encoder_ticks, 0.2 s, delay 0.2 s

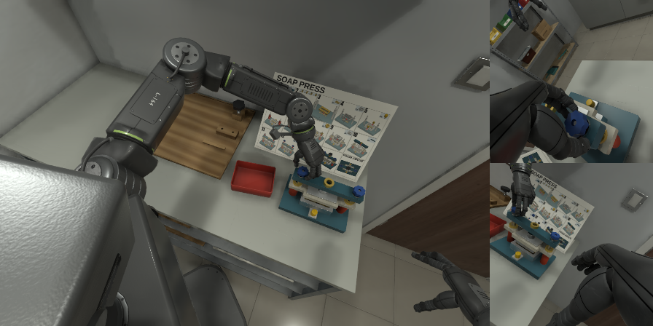R joints 62 54 -47 98 94 -69 -4, 542 -188 251, -10 26 -96, 72 68 12, 81, tips 13 -10 103, 18 89 104, 3 90 105, -11 90 102, -24 88 86. L joints 106 47 -120 91 131 -47 -55, 535 168 171, 0 2 -100, -19 98 2, 38, tips 13 -15 104, 21 -66 105, 4 -65 105, -8 -35 48, -18 -35 44. Torso joints 787. Base. Camera 187 -57 753, 29 47 -83, 88 -47 4
2748,2660,1515,3165,3122,1265,2001,81,13,-10,103,18,89,104,3,90,105,-11,90,102,-24,88,86,3257,2582,681,3087,3542,1514,1418,38,13,-15,104,21,-66,105,4,-65,105,-8,-35,48,-18,-35,44,787,0,0,2048

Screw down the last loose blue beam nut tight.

2749,2659,1514,3163,3121,1265,2001,81,13,-10,103,18,89,104,3,89,105,-11,90,102,-24,88,86,3499,2502,366,3303,2988,1830,2477,43,13,-11,104,20,-68,105,5,-68,105,-8,-34,53,-17,-33,49,787,0,0,2048
